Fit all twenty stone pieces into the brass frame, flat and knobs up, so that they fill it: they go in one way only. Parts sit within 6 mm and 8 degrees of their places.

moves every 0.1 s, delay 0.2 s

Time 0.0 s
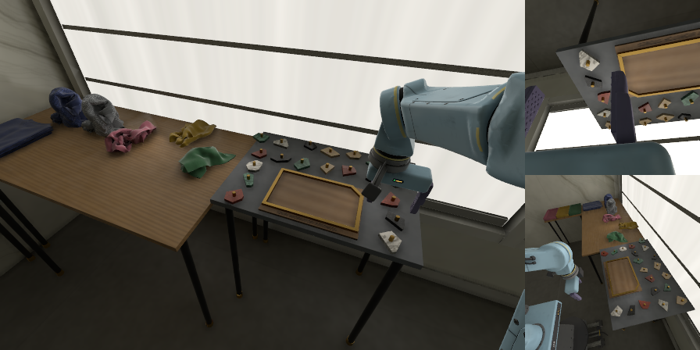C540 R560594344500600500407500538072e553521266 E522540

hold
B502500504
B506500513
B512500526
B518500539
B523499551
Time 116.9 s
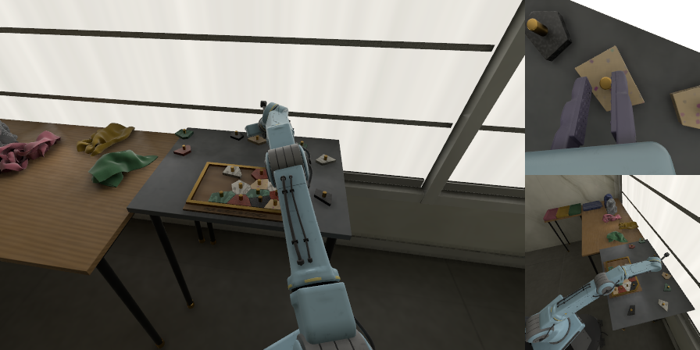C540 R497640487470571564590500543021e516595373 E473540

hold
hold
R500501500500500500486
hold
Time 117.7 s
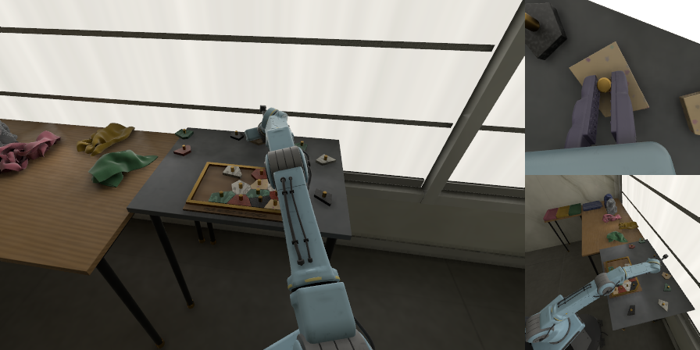C540 R496644487470571564591500543012e516597373 E473540

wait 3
R500499500
R500495500
R500482500
R498469498
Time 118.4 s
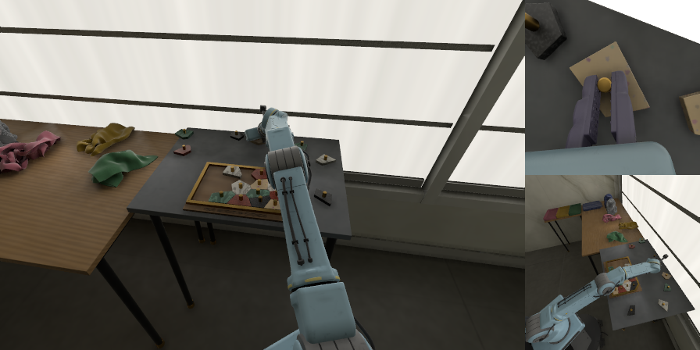C540 R497643487470571564591500543012e516596373 E473540

R492467489501496500500
R484474478500492500500
R478484468500489500500
R473491461500486500500
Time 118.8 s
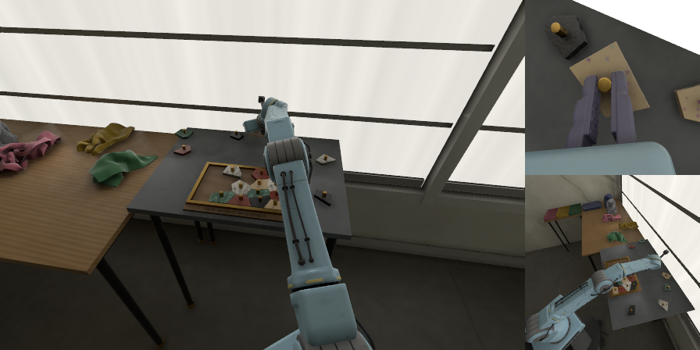C540 R494632484467570563589500546012e516589371 E473540

R469496456500485500500e508458481
R467498454499484500500
R466499452499483500500
R467500452499482500500
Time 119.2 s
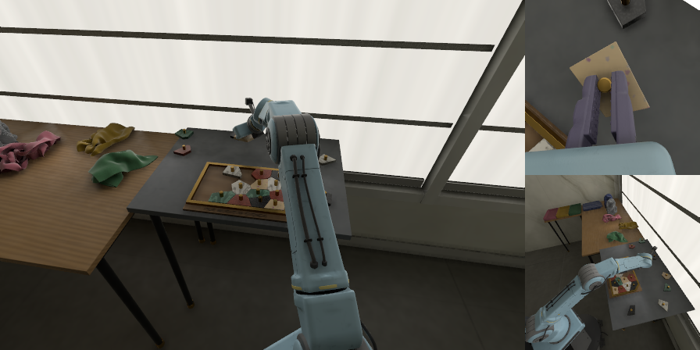C540 R482629466455570555577500563012e517569363 E473540

R467502453500483500500
R467504453500483500500
R470504459499485500500
R477504469499488500500
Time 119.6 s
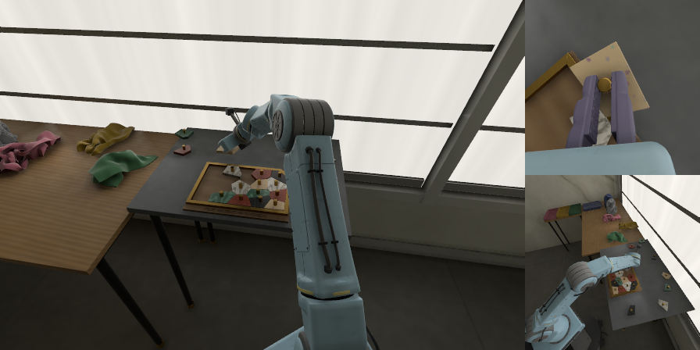C540 R465629443442570540556499583012e521555354 E473540

R486512481499493501500
R493523492500497501500
R497521498
R499509499
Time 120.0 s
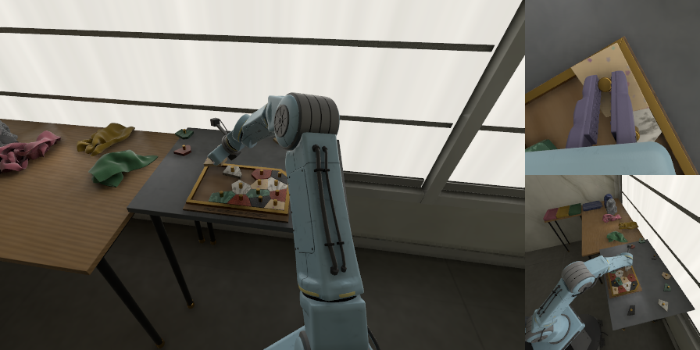C540 R458633433437571533546500589011e521554354 E473540

hold
hold
hold
hold
R501500501
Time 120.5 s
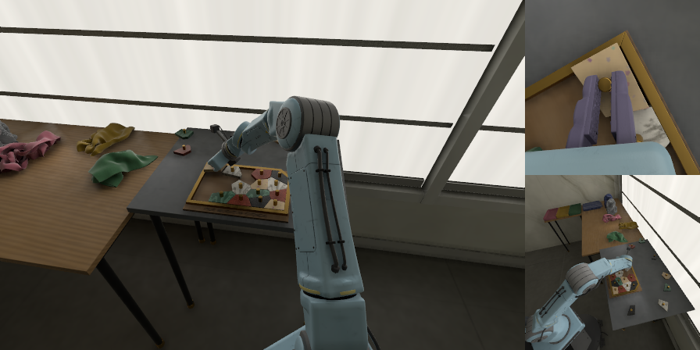C540 R458637433437570533546500589011e522557356 E473540

R501500501500499500500
R501501501500498500500
R501503501
R501505501
R500505500
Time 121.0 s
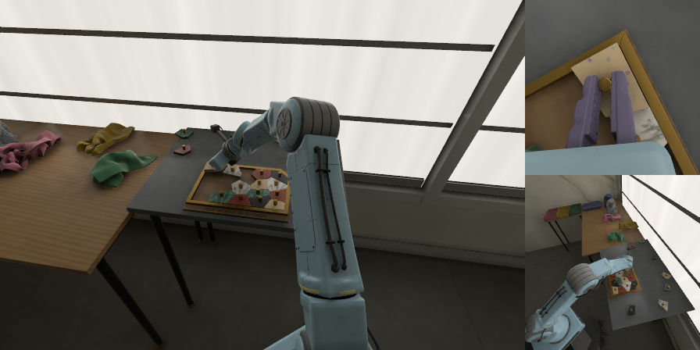C540 R458638433436570531544500590011e522558356 E473540

R500504500
R500504500
R500504501
R500503501
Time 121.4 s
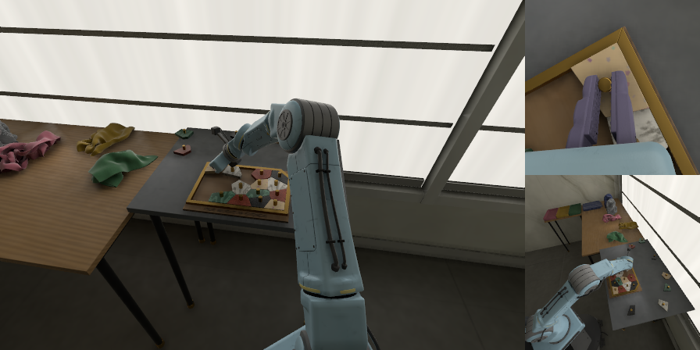C540 R459640434436570531544500590011e523559357 E473540

R500502501
hold
hold
R500500500
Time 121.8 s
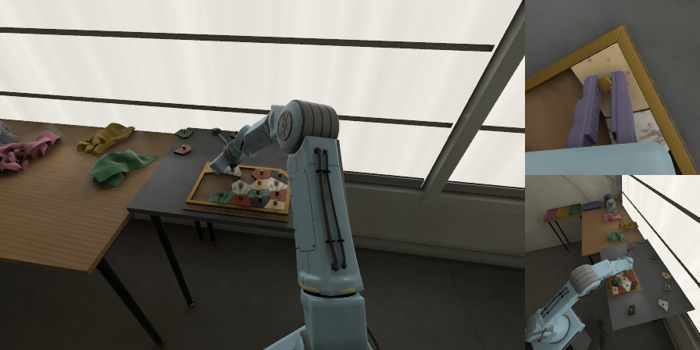C540 R458641434436570531544500590011e523560358 E473540

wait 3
R500500500500500500515
R500500500500500500509
hold
hold
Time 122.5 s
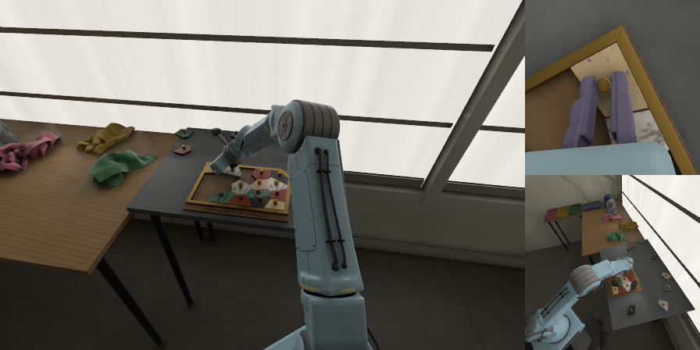C540 R458641434436570531544500590019e523560358 E473540

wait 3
R500491501
R501478503500500500479
R504478513500505500500
R508489526500511501500
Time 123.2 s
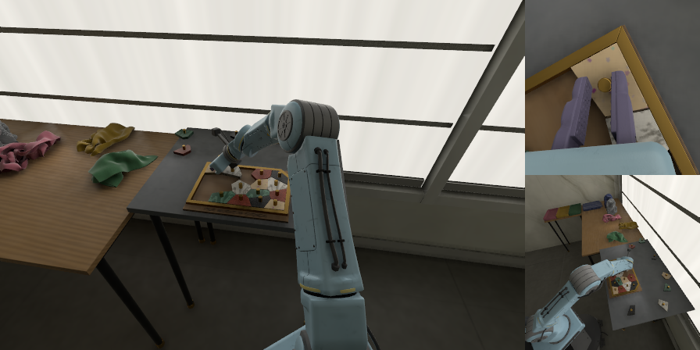C540 R458640434436570531544500590021e523559357 E473540

R511497541501518502500
R516498554503525503500
R517499559503527503500
R518501562503528503500
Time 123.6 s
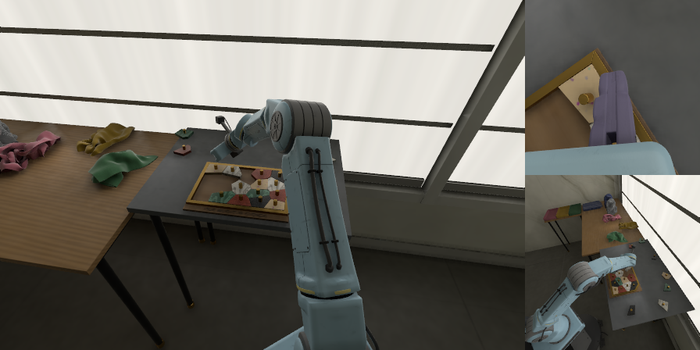C540 R462634445441569542558500582000e518559357 E473540

R516502556504526502500
R515503549504523502500
R513503543504520501500
R511506537503517501500
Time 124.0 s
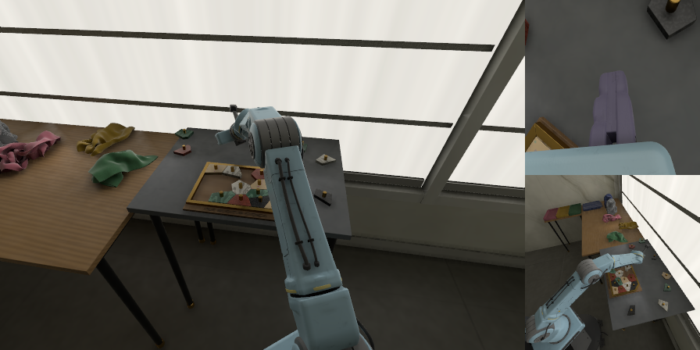C540 R469634470459565564585500553000e506572362 E473540

R508509530503514501500
R507509524503511500500
R502506513502506500500
R500503504
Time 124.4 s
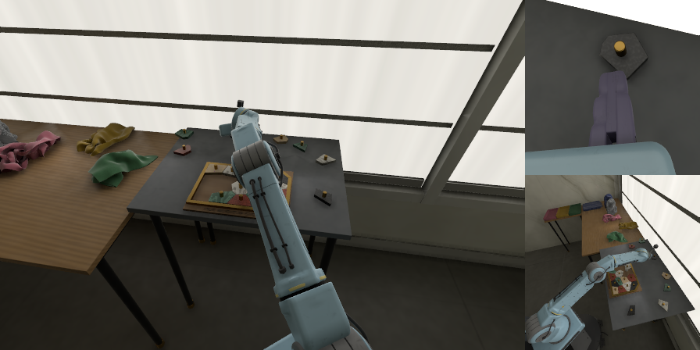C540 R474636486476562575595501530000e497592368 E473540

hold
hold
hold
R500501500
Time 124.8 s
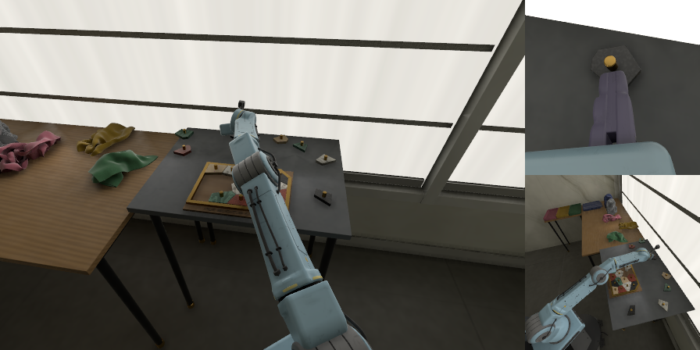C540 R474638489480560577597500525000e497600370 E473540

R498506501
R497512502
R498514502
R500512501
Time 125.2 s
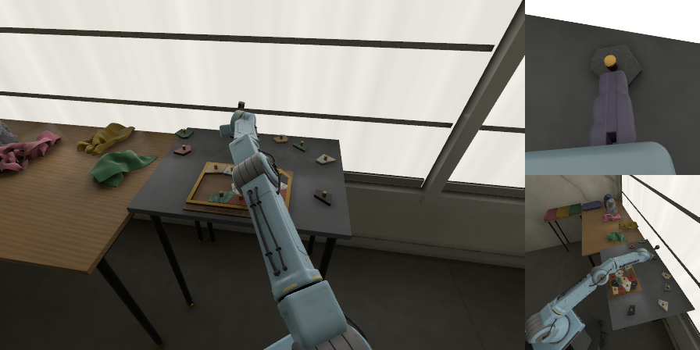C540 R474639490480560577597500525000e497601370 E473540

R500509500
R500507500
R500504498499500499500
R501504495498500499500
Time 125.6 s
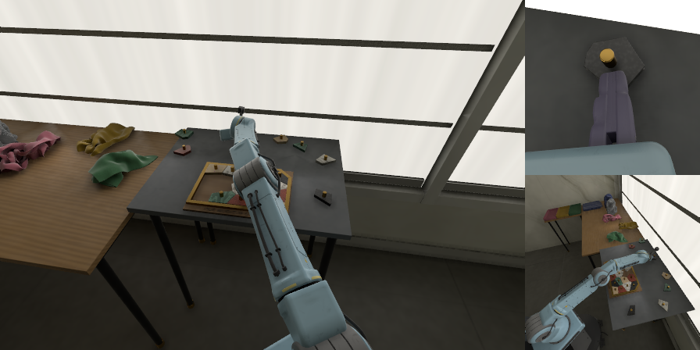C540 R474644490480560577597500525000e498605371 E473540

R503504488495500499500
R505504481492500498500
R507504472489500497500
R509505465487500497500
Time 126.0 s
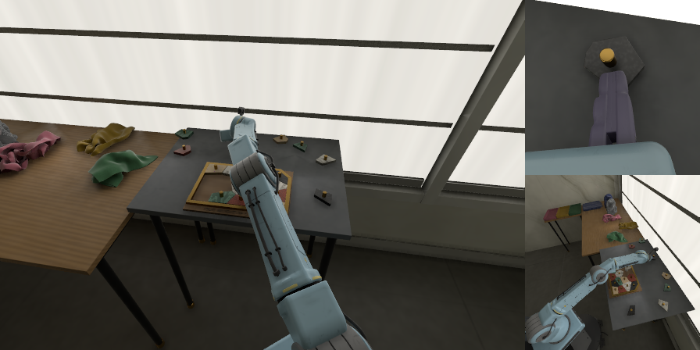C540 R474644487481563575597500525000e496600369 E473540

R510505461486500497500
R510505462486501496500
R510505462485501496500
R510504462485500496500
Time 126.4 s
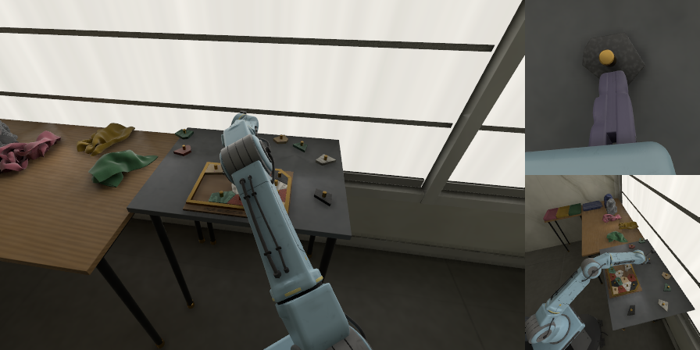C540 R478644472484576563597500525000e492584363 E473540

R509505468488500497500
R506504477491500498500
R503500487494500499500
R501495496
